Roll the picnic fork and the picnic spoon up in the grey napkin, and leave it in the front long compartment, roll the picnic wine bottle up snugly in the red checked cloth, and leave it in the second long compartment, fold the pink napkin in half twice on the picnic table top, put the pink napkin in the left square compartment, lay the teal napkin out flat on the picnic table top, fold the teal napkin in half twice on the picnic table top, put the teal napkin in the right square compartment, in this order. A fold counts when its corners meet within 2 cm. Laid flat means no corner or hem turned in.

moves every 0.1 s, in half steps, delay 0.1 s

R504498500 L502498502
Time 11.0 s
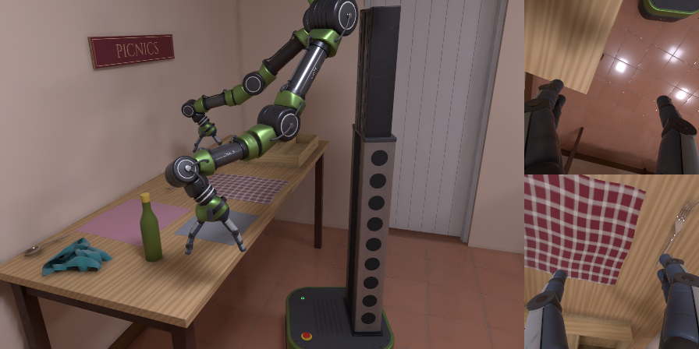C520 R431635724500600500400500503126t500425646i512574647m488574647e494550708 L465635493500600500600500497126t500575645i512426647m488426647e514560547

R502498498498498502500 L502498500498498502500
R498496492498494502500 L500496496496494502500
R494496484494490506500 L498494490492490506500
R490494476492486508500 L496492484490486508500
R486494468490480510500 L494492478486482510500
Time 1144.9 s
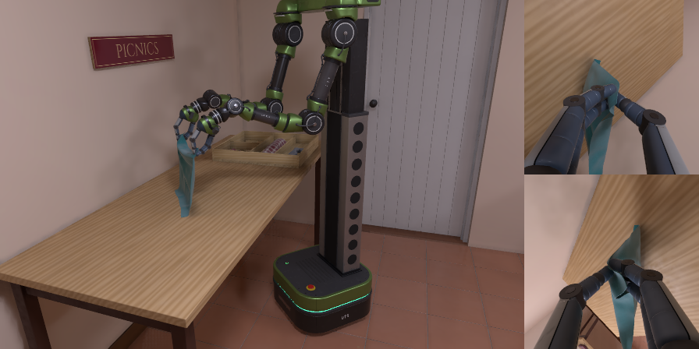C520 R404611703456587479581548533000t500495647i512504647m488507648e513590767 L434611641455587479423451459000t500506645i512498647m488496648e555590677

R558548527500500502500 L556550527
R556550527 L556550527500500502500
R556550525498500502500 L556550527
R558552525 L556552527500500502500
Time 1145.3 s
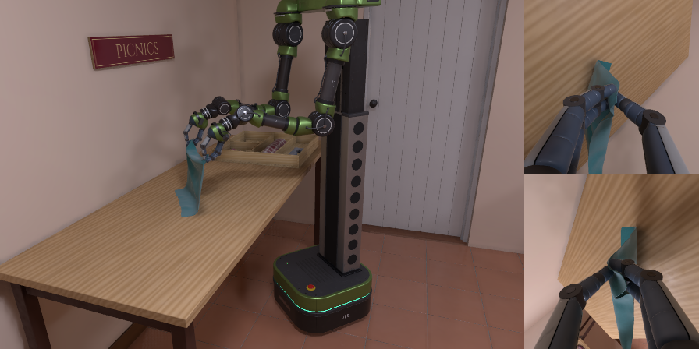C520 R414619707455587479581549532000t500495647i512504647m488507648e523593774 L443619645455587479424450459000t500506645i512498647m488496648e566592679

R558552525498500502500 L556550527498500502500
R556552527 L554552529
R556552527500500504500 L554552529498500502500
R556552525 L554552529
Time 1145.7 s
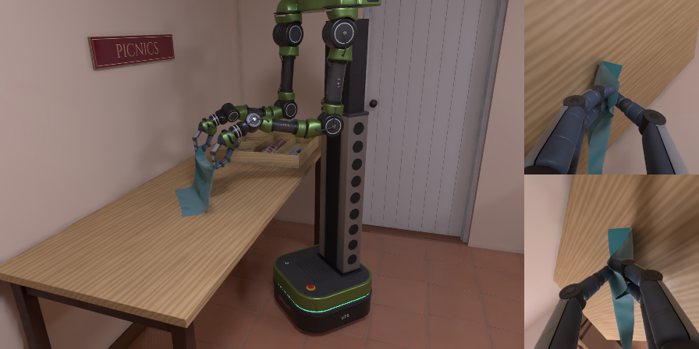C520 R423628711454586478580551532000t500495647i512504647m488507648e532594780 L452628650454586478424449459000t500506645i512498647m488496648e577594681

R554554523498500504500 L554552525500500504500
R554552523 L554552525
R554554523 L556552525498500504500
R554552525498500502500 L556552525
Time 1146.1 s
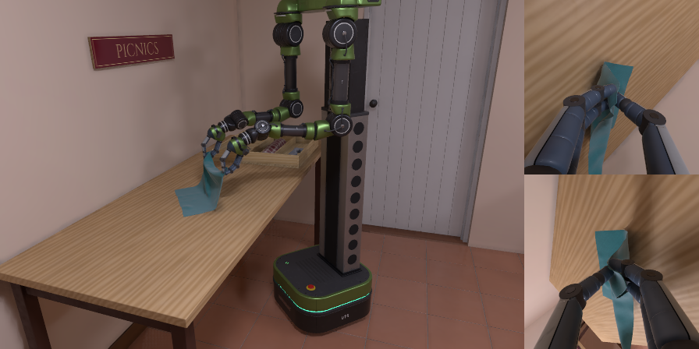C520 R432637715453585478579552532000t500495647i512504647m488507648e540594786 L461637654452585478425447459000t500506645i512498647m488496648e586594682

R556554527 L556550525
R556554527498500504500 L556550527500500504500
R556554527 L556552525
R556554525 L554554525498500504500
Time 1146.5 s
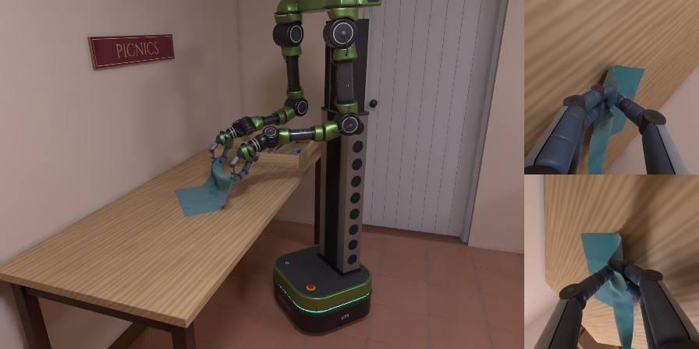C520 R441646719451584477578554531000t500495647i512504647m488507648e547592792 L470645658451584477426446460000t500506645i512498647m488496648e595593683

R556552525500500502500 L554552525
R556552523498500504500 L556552527
R556550525 L558552527498502502500
R558550527498500504500 L556550527
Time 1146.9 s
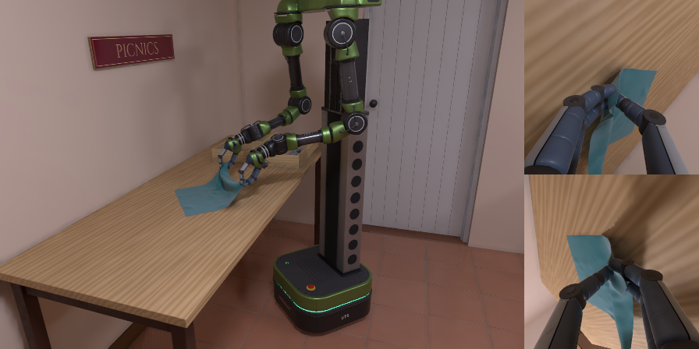C520 R450655724450583477578555531000t500495647i512504647m488507648e552591797 L479654662450583476427445460000t500506645i512498647m488496648e602592682

R556546527 L556546527498500504500
R554542525498498504500 L552542525
R548538523 L550538523500500504500
R542532522498500504500 L544534519500500504500
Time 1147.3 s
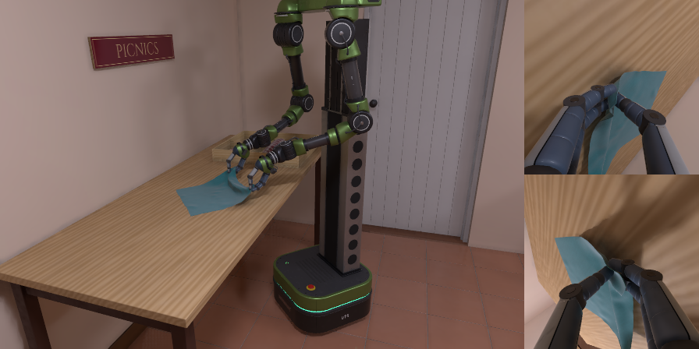C520 R459662728448582476576557531000t500495647i512504647m488507648e555589803 L488662667448582476428443461000t500506645i512498647m488496648e607590679

R538528520 L538530518
R532522518 L532526514498500502500
R526518514498500502500 L524520512498500502500
R520514510 L520516510
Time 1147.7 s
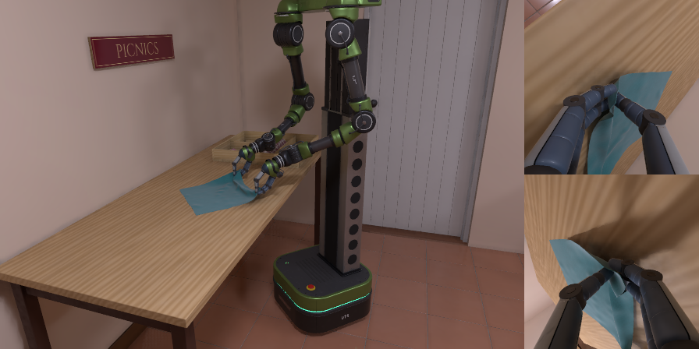C520 R464666731447581475576558530000t500495647i512504647m488507648e556588806 L493666669447581475429441461000t500506645i512498647m488496648e610589677

L512510506
hold
hold
hold
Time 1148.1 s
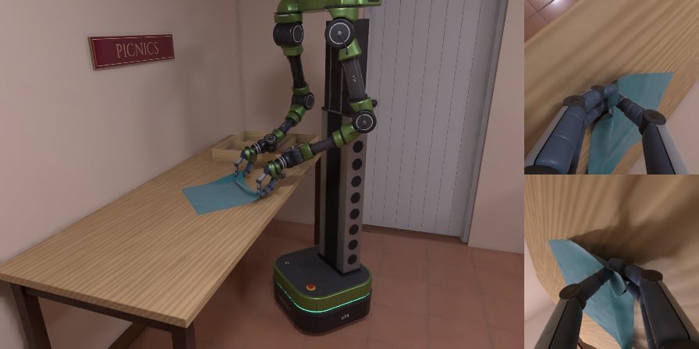C520 R466668731447581475575559530000t500495647i512504647m488507648e556588807 L495668670447581475429441461000t500506645i512498647m488496648e610589676

hold
hold
hold
R500500500 L498500502
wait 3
R500500502
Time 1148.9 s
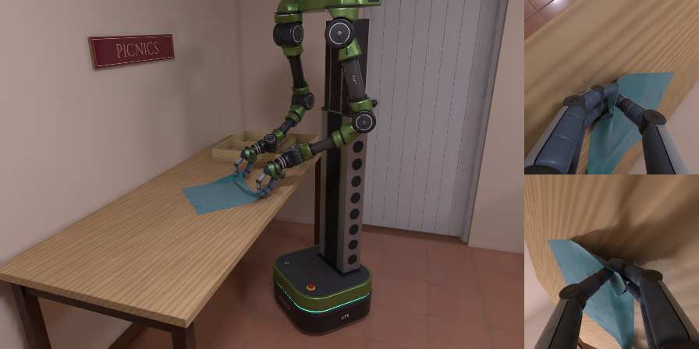C520 R465668731447581475575559530000t500495647i512504647m488507648e556588807 L494668670447581475429441461000t500506645i512498647m488496648e610589676

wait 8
R502500500t500515492i500489495m500487494 Lt500487493i500510495m500512494
Rt500501496i500501498m500499497 L502500500t500500497i500497498m500499497
R504500502t500486499i500512499m500514499 L504500500t500516500i500480500m500488499
R506500504t500481499i500519500m500518499 L508500500t500519500i500474500m500482499
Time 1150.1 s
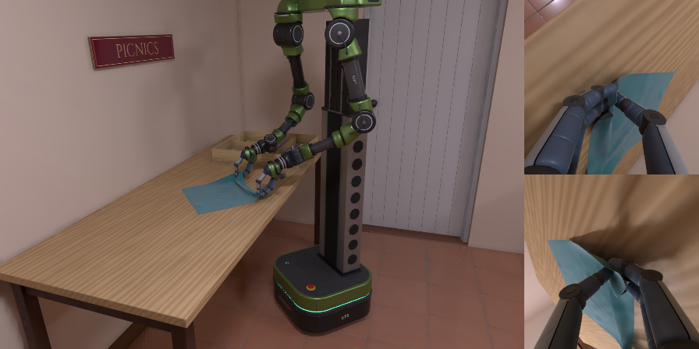C520 R466668731447581475575559530000t500494645i512505646m488508647e556588807 L495668670447581475429441461000t500506644i512497646m488494647e610589676

R510500506t500476501i500523501m500521500 L512500502t500523501i500478500m500478500
R512500508t500485501i500516501m500512500 L516498502t500513501i500487500
R516498510502500500500t500493500i500508500 L518500504i500495500m500491500
R518496512 L522500504502500500500t500501500m500497500
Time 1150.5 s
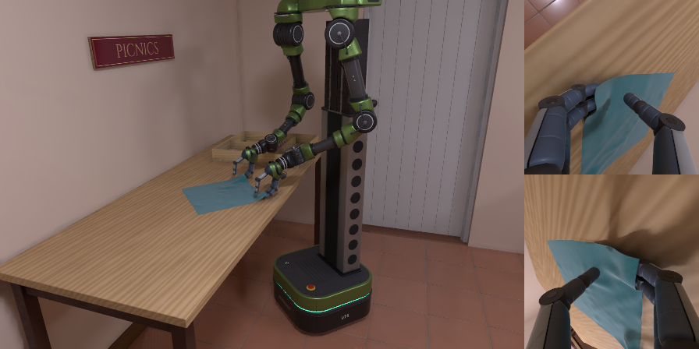C520 R467668732447581475575559530039t500471646i512527647m488527647e557587808 L496668670447581475429441461038t500529645i512473646m488474646e611589675

R524494518502502498500 L528498506502500498500
R530492522502502496500 L536494508502500496500
R532490524502500494500 L538488510502500494500
R532488524504500494500 L538486510504500494500
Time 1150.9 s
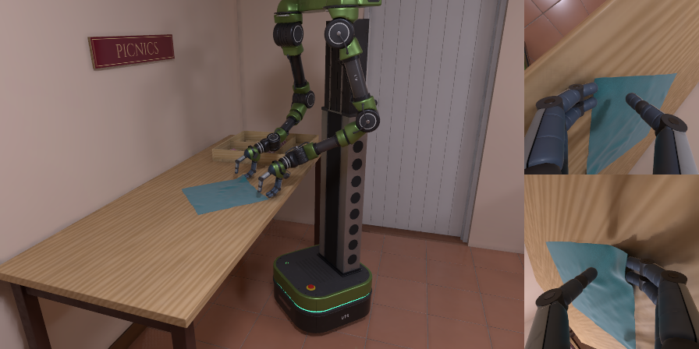C520 R471667735448582476576557530040t500471645i512528647m488528647e558586813 L501667671448582476428443461039t500529645i512472647m488472646e615587673

R522482518504500492500 L528482506504500492500
R512476512506500490500 L518474502506500490500
R502464508506500486500 L506462500506500486500
R498452504508500484500 L500448496508500484500
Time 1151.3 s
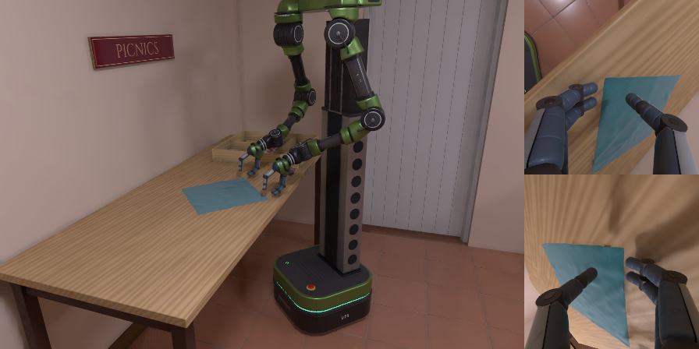C520 R475664738452585478579553531040t500471645i512528647m488528647e561584816 L506664672452585478426447459039t500529645i512472647m488472646e619585672

R494440504508500482500 L498442494508500482500
R492434500508500482500 L498438492510500482500
R488438500510500480500 L494440492510502480500
R482444496510500480500 L488444488510502480500
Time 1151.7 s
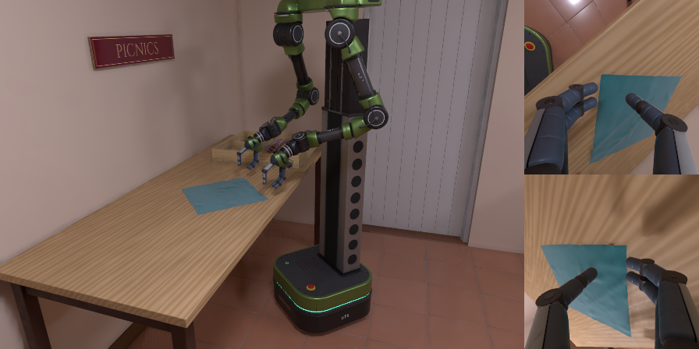C520 R474655739461590482584543533040t500471645i512528647m488528647e565583814 L506655671461590482421457457039t500529645i512472647m488472646e622584676

R474450490510498480500 L478448484510500480500
R466454486510498480500 L468450480510500480500
R458454480510498480500 L456452479510502480500
R450454475510498480500 L448454477510502480500
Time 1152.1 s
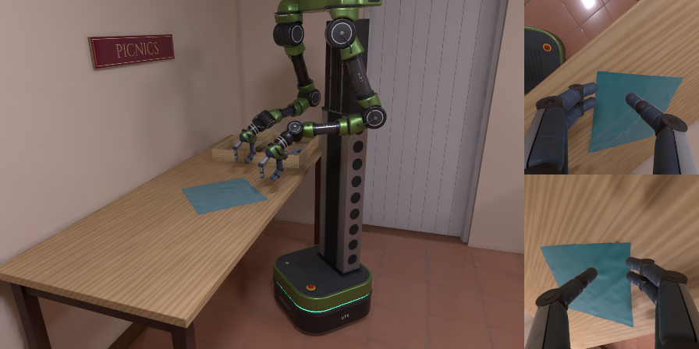C520 R469646738472595488588531535040t500471645i512528647m488528647e563586807 L502646668472595487416469454039t500529645i512472647m488472646e616587681

R442456469510498480500 L440458475508502480500
R438458467510498480500 L434460473508500480500
R438462467508500482500 L434464473508500482500
R444468471508500484500 L440470477508500486500
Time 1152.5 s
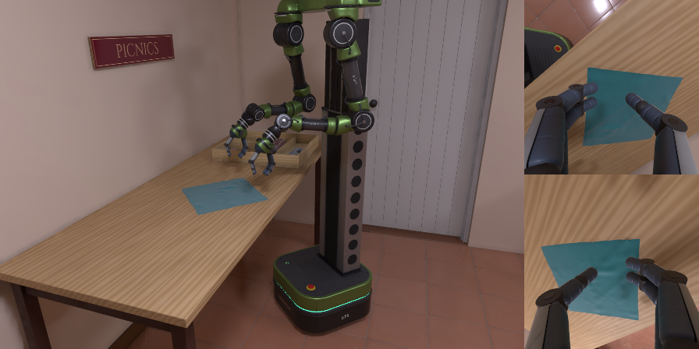C520 R460639733483598493591519537040t500471645i512528647m488528647e552591795 L492640664483598492413481454039t500529645i512472647m488472646e601592684

R456476477506500488500 L454476481506500488500
R468482482504500492500 L466484486504500492500
R482488490 L482488492
hold
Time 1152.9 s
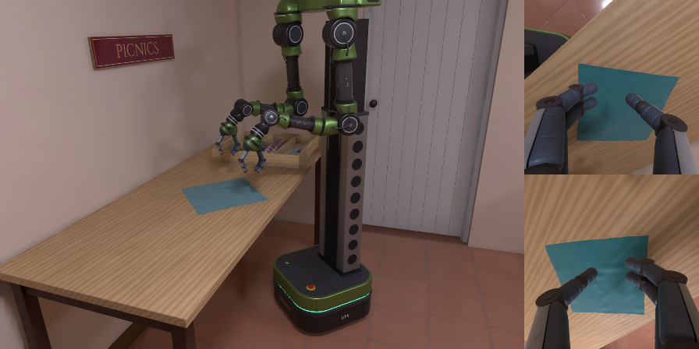C520 R452636729490599496592511538040t500471645i512528647m488528647e544593788 L484636661490599496412489453039t500529645i512472647m488472646e590593683

hold
R500498500500500500500
hold
L500500500
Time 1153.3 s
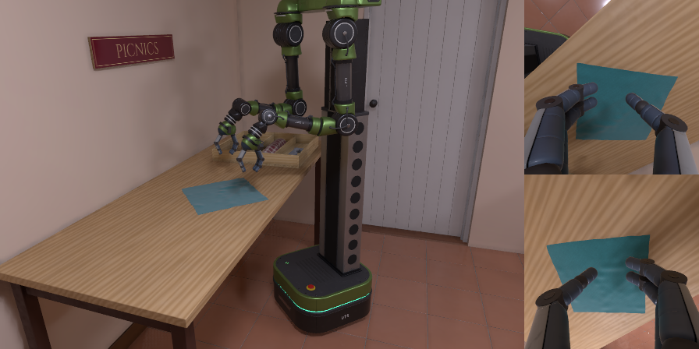C520 R452635729490599496592511538040t500471645i512528647m488528647e543593788 L484636661490599496412489453039t500529645i512472647m488472646e590593683

hold
hold
hold
hold
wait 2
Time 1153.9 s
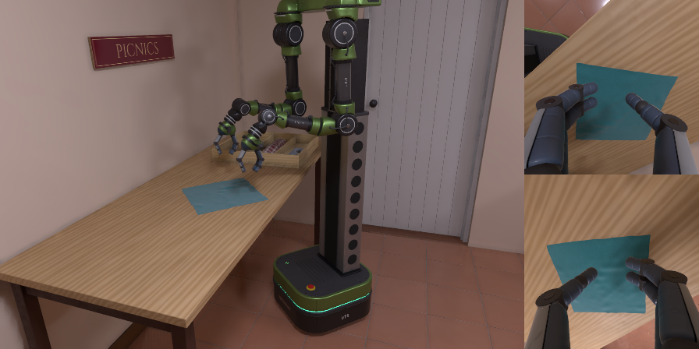C520 R452635729490599496592511538040t500471645i512528647m488528647e543593788 L484636661490599496412489453039t500529645i512472647m488472646e590593683

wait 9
R496504498t500496500i500504500m500504500 L492504498500502498500t500504500i500496500m500496500
R486512492500500498500 L482512496
R474524484502500496500 L466522492502502496500
R466536478502498494500 L452532491502504496500
